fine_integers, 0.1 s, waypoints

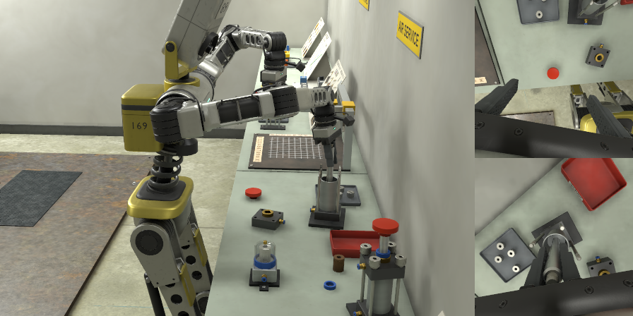R 485 113 201, 18 -7 -98, -39 -92 0, 20. L 294 255 341, 0 0 -100, -29 -96 0, 110. Base. Camera 388 -1694 865, -10 93 -34, 99 11 0
48480,11277,20149,30302,-6076,3032,1978,29373,25524,34056,-31065,4682,9,11000,0,0,0

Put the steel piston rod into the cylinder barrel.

48441,11290,18733,30312,-6080,3012,46,29326,25515,34076,-31063,4682,3,11000,10,10,2
